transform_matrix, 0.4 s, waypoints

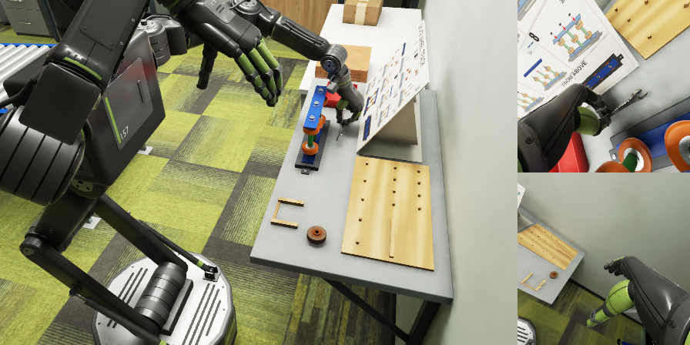R 405 -134 1282, 0 0 -100, 100 0 0, 96, tips 15 -12 123, 21 106 124, 4 106 125, -13 107 122, -28 104 102. L 537 467 834, -28 9 -96, -96 -5 28, 0, tips 14 -39 124, 23 -53 125, 7 -53 125, -10 -43 56, -22 -42 51. Base. Camera 597 -657 1599, -22 71 -67, 96 27 -3
right matrix: 0.001 1.000 -0.003 0.405 1.000 -0.001 0.000 -0.134 0.000 -0.003 -1.000 1.282; gripper: 0.096; thumb: 0.015 -0.012 0.123; index: 0.021 0.106 0.124; middle: 0.004 0.106 0.125; ring: -0.013 0.107 0.122; little: -0.028 0.104 0.102
left matrix: 0.018 -0.960 -0.278 0.537 -0.995 -0.046 0.092 0.467 -0.101 0.275 -0.956 0.834; gripper: 0.000; thumb: 0.014 -0.039 0.124; index: 0.023 -0.053 0.125; middle: 0.007 -0.053 0.125; ring: -0.010 -0.043 0.056; little: -0.022 -0.042 0.051
base: 0.000 0.000 0.000

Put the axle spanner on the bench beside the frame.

left matrix: 0.017 -0.957 -0.290 0.537 -0.995 -0.044 0.085 0.467 -0.094 0.288 -0.953 0.831; thumb: 0.018 -0.057 0.117; index: 0.021 -0.043 0.121; middle: 0.006 -0.045 0.121
